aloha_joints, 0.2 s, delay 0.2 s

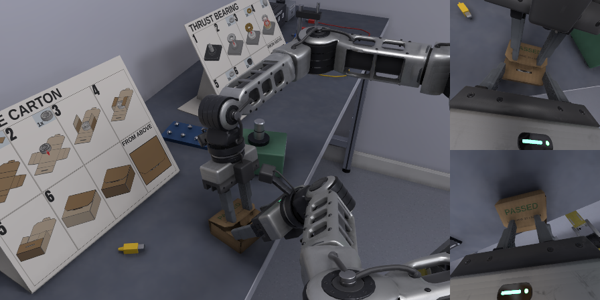R joints 90 21 -97 78 -74 83 -90, 469 -57 56, -20 14 -97, -58 -81 0, 38. L joints 88 24 -109 118 -150 58 -98, 439 -36 48, 59 -41 -69, -58 -82 0, 78. Torso joints 392. Base. Camera 418 593 658, 10 -81 -57, -99 -12 0
[1.532, 0.419, -1.902, 2.068, -2.610, 1.016, -1.709, 0.71, 1.572, 0.373, -1.698, 1.354, -1.295, 1.444, -1.572, 0.35, 0.392, 0.000, 0.000, 0.000]

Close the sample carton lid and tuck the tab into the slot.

[1.538, 0.413, -1.904, 2.058, -2.584, 1.012, -1.719, 0.71, 1.526, 0.369, -1.656, 1.253, -1.201, 1.492, -1.670, 0.35, 0.391, 0.000, 0.000, 0.000]
